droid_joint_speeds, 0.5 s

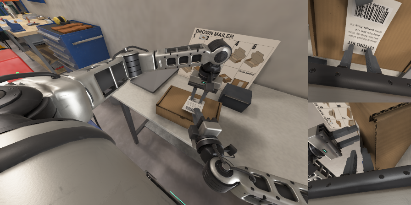R joints 61 26 -105 127 -29 -73 7, 397 54 948, 83 53 -17, -19 -2 -98, 14. L joints 77 22 -74 84 76 -100 65, 492 82 937, 1 0 -100, -10 99 0, 30. Torso joints 408. Base. Head 36 48. Camera 103 46 1280, 54 39 -74, 59 -81 0

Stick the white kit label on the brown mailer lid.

[0.00, 0.00, -0.01, 0.01, -0.01, -0.01, 0.01, 0.92, 0.00, 0.00, 0.00, 0.00, 0.00, 0.00, 0.00, 0.73, 0.002, 0.000, 0.000, 0.000, 0.00, 0.00]
